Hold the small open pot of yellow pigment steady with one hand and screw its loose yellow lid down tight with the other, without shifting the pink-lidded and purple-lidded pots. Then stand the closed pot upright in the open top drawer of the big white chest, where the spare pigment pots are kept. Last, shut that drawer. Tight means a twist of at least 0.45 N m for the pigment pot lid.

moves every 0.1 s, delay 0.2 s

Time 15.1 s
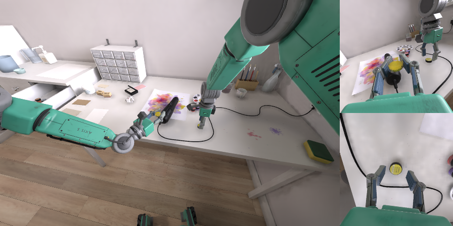C542 R545620360500600500523500597052e545496308 L489591352562500578578500438017e390539298

R500503499500501500500
hold
hold
hold
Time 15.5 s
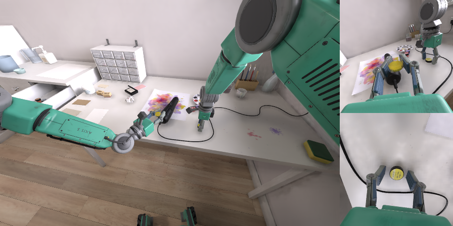C542 R545624359500600500524500597052e545500309 L489591352562500578578500438017e390539298

R501499498500499500460
R501499499500499500460
R500499499500500500460
R500498499500500500460
R500498499500500500467
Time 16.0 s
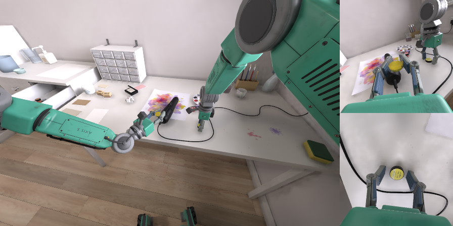C542 R545624359500600500523500597050e545500309 L489591352562500578578500438017e390539298

hold
R501492499
R501479499
R499464499
